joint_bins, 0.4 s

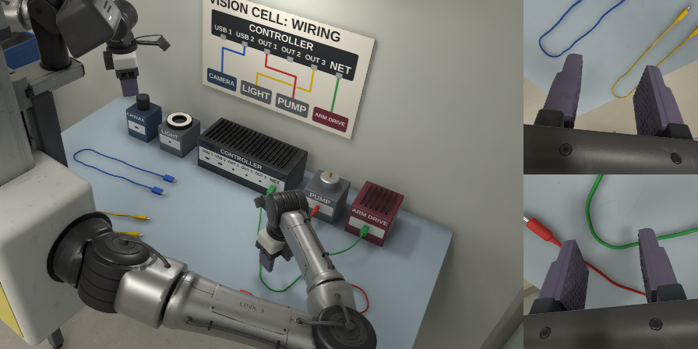R joints 66 71 -73 125 81 -86 -21, 405 -330 80, 2 6 -100, 96 -28 0, 45. L joints 117 44 -97 111 111 -91 27, 466 184 307, 5 -4 -100, -63 -78 0, 46. Torso joints 317. Base. Camera -266 -672 968, 65 39 -65, 57 -82 8

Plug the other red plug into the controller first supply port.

114 148 122 153 121 141 81 122 128 128 128 128 128 128 128 124 128 128 128 128
